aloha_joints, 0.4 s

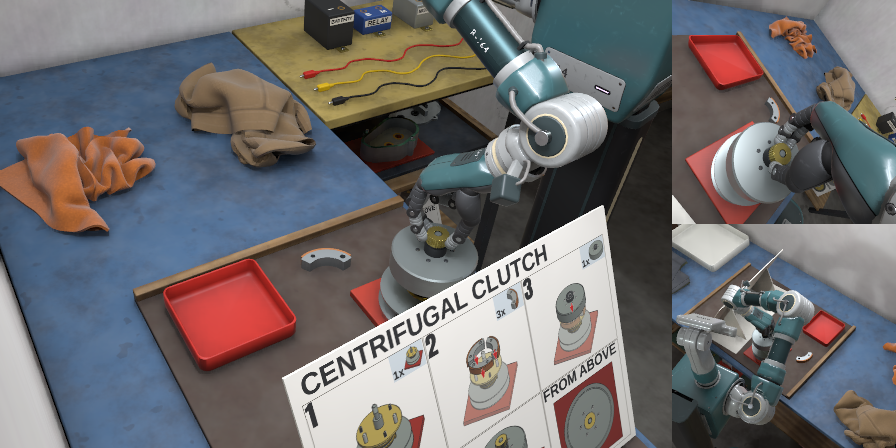R joints 115 -1 -115 96 104 -100 163, 455 52 162, 0 0 -100, 25 -97 0, 21, tips 16 29 124, 24 65 125, 6 65 125, -10 40 63, -21 39 57. Torso joints 630. Base. Camera 1025 413 743, -54 -52 -66, -73 68 6
[2.014, -0.021, -2.006, 1.671, 1.814, -1.744, 2.836, 0.22, 0.016, 0.029, 0.124, 0.024, 0.065, 0.125, 0.006, 0.065, 0.125, -0.010, 0.040, 0.063, -0.021, 0.039, 0.057, 0.630, 0.000, 0.000, 0.000]

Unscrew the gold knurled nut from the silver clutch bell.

[2.078, 0.182, -2.013, 2.053, 1.325, -1.415, 2.216, 0.06, 0.017, 0.047, 0.119, 0.023, 0.056, 0.123, 0.006, 0.056, 0.122, -0.010, 0.040, 0.058, -0.021, 0.040, 0.053, 0.630, 0.000, 0.000, 0.000]
